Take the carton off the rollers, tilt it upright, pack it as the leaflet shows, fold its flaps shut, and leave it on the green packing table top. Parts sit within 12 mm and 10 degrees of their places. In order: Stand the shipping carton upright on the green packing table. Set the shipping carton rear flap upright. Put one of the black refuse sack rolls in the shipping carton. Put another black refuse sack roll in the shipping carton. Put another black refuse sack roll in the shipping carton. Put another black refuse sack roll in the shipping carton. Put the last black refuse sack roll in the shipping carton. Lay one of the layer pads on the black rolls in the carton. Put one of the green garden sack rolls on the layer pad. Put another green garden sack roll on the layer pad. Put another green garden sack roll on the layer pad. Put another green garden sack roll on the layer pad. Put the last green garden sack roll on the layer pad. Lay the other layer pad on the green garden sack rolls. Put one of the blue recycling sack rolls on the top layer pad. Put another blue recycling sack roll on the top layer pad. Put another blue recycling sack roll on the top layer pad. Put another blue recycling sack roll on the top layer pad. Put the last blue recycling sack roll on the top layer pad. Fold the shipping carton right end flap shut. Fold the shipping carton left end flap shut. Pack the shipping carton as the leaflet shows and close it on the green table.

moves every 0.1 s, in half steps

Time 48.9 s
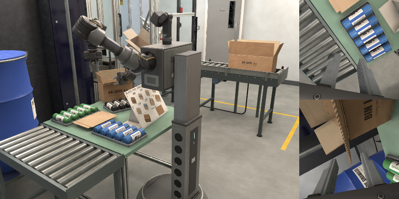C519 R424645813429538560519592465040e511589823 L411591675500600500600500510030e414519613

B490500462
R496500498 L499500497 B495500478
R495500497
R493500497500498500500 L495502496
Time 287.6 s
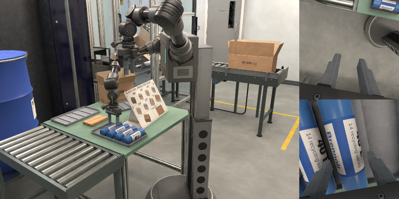C519 R433693685494599492420500560062e442586739 L474575582500600500563500578030e520503541

R500532500
R503514499
hold
R500500500
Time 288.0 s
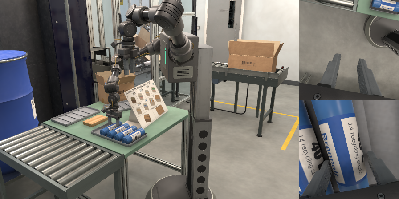C519 R433697685494599492420500560062e443589738 L474575582500600500563500578030e520503541

R500500500500500500460
R500500500500500500460
R500500500500500500460
R500500500500500500490
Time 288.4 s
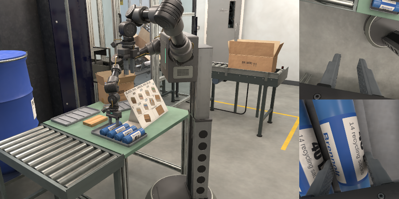C519 R433698685494599492420500560053e443589738 L474575582500600500563500578030e520503541

R500500500500500500490
R500500500500500500490
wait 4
R500474500
R501446503
R498416510500504500500
